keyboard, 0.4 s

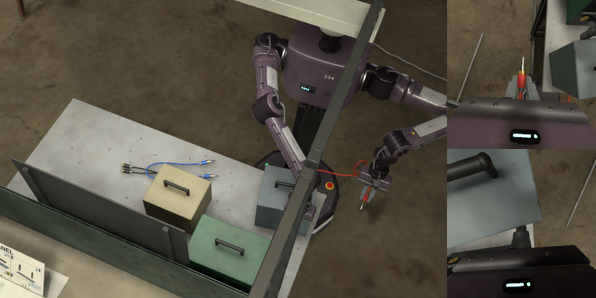R 304 1854 854, 13 99 9, 91 -8 -42, 0. L 545 1767 899, -16 94 -30, -89 0 45, 17. Base. Camera 2046, 0 85 53, 100 0 0

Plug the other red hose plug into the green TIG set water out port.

R> a44 r21 s19 k1 e6 j2 z14 L> a2 r2 w3 x16 B -1 -1 -0.2
